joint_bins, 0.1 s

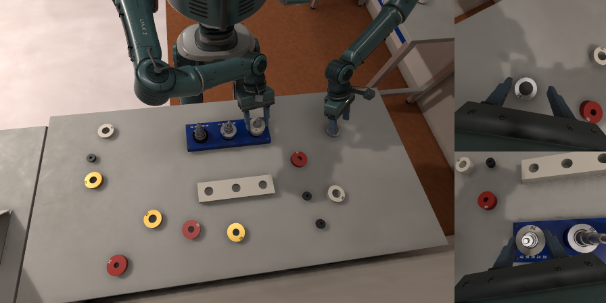R joints 80 -5 -111 108 -135 84 113, 338 100 72, 49 9 -87, 17 -99 -1, 55. L joints 89 81 -126 129 -147 68 108, 364 396 64, 39 32 -87, 64 -77 1, 72. Torso joints 467. Base. Camera 729 -79 787, -39 8 -92, 13 99 3

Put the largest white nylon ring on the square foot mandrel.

128 129 129 128 130 127 126 166 125 127 127 126 124 125 131 166 128 128 128 128
